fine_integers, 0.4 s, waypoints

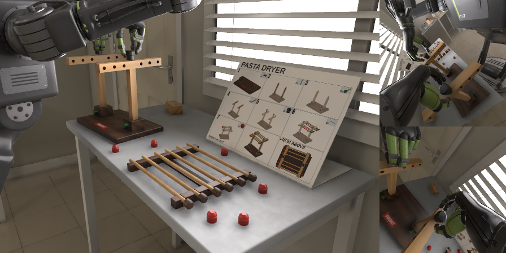R 393 -75 299, 0 0 -100, 98 20 0, 43, tips 15 18 124, 24 76 125, 6 75 125, -10 42 59, -22 40 54. L 424 151 298, 0 0 -100, 33 94 0, 43, tips 15 -18 124, 23 -76 125, 6 -76 125, -10 -41 59, -21 -40 55. Base. Camera -297 -926 401, 72 61 -33, 65 -76 0
39310,-7523,29873,-19881,-24256,9,4250,1451,1799,12387,2371,7579,12505,611,7520,12503,-1031,4164,5912,-2167,3969,5422,42386,15118,29816,5212,30943,30,4333,1488,-1769,12402,2341,-7594,12519,607,-7610,12537,-1030,-4135,5935,-2148,-3965,5491,0,0,0

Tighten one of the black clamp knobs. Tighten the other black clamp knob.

39297,-7696,29761,-8914,-30111,42,4246,1462,1751,12390,2370,7511,12500,608,7508,12502,-1024,4081,6402,-2186,3972,5662,42222,15019,29840,-7251,30589,80,4267,1501,-1758,12401,2329,-7537,12520,607,-7552,12536,-1022,-4062,6500,-2130,-3970,5784,6,12,1
